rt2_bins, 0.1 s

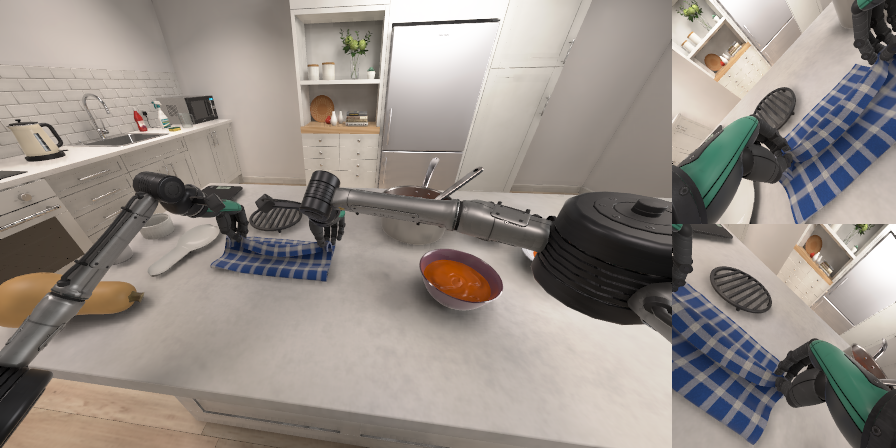R 593 104 63, 8 1 -100, 99 10 8, 0, tips 17 46 121, 24 59 126, 4 57 125, -12 52 122, -28 54 109. L 596 329 62, 7 -2 -100, -96 26 -7, 0, tips 17 -45 121, 19 -60 126, 4 -55 125, -12 -51 122, -28 -53 109. Camera 150 11 403, 84 11 -53, 12 -99 -2

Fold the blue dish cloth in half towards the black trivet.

0 132 128 121 128 127 128 255 128 128 128 128 128 128 128 128 128 128 128 128 128 128 128 132 128 121 128 127 128 255 128 127 127 128 128 128 128 128 128 128 128 128 128 128 128
